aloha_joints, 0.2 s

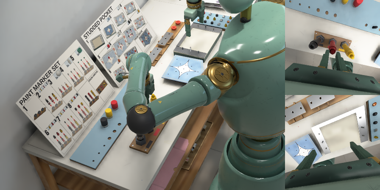R joints 102 54 -90 115 126 -110 96, 466 -242 144, 0 0 -100, 0 -100 0, 110. L joints 132 76 -118 136 129 -104 100, 364 311 165, 0 0 -100, 17 -99 0, 22. Torso joints 252. Base. Camera -441 1212 1379, 48 -54 -69, -81 -58 -11
[2.297, 1.324, -2.054, 2.366, 2.250, -1.822, 1.749, 0.20, 1.781, 0.945, -1.578, 2.000, 2.192, -1.912, 1.669, 1.00, 0.252, 0.000, 0.000, 0.000]

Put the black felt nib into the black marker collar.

[2.339, 1.301, -2.032, 2.348, 2.328, -1.864, 1.772, 0.20, 1.781, 0.945, -1.578, 1.999, 2.191, -1.912, 1.668, 1.00, 0.252, 0.000, 0.000, 0.000]
